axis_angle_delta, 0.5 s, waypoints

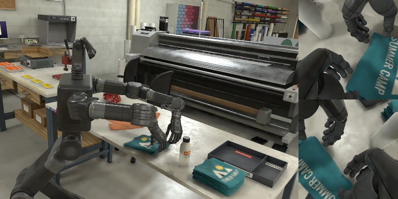R 442 -114 60, -16 35 -92, 87 -38 -30, 31, tips 15 24 124, 20 70 126, 4 71 125, -14 71 122, -28 73 109. L 535 -42 59, -26 29 -92, -5 95 31, 35, tips 15 -21 124, 21 -72 126, 4 -71 125, -13 -73 122, -29 -73 110. Base. Camera 63 -1424 778, 23 92 -31, 97 -22 6

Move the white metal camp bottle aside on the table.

right position: -1.1 -3.5 8.3; rotation: -0.42 -0.40 0.82 26.3; gripper: 3.6; thumb: 0.0 -0.3 0.0; index: 0.1 0.2 -0.1; middle: 0.0 0.1 0.0; ring: 0.1 0.1 0.0; little: 0.0 0.2 0.0
left position: 1.3 -2.6 9.1; rotation: -0.39 -0.55 0.74 22.0; gripper: 4.3; thumb: 0.0 0.3 0.0; index: 0.0 -0.3 -0.1; middle: 0.0 -0.5 0.0; ring: 0.1 -0.2 0.0; little: 0.1 -0.5 -0.1
base: 0.0 0.0 0.0
